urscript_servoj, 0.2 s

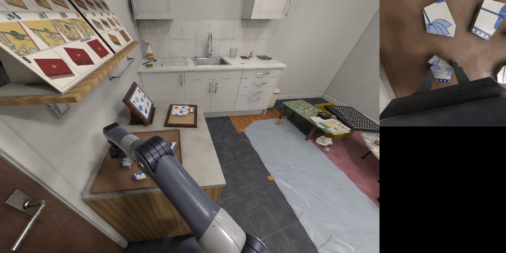R joints -43 70 31 0 79 26, 541 450 844, 0 0 -100, 29 -96 0, 50. Torso joints 455. Base. Camera 27 147 1491, 77 -7 -63, -10 -100 0
servoj([-0.7522, 1.2259, 0.5361, -0.0016, 1.3788, 0.4560])
rq_move(139)
set_torso([0.455])
set_base([0.000, 0.000, 0.0000])

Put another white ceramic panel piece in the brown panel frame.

servoj([-0.7522, 1.2233, 0.5354, -0.0008, 1.3826, 0.4559])
rq_move(163)
set_base([0.000, 0.000, -0.0001])
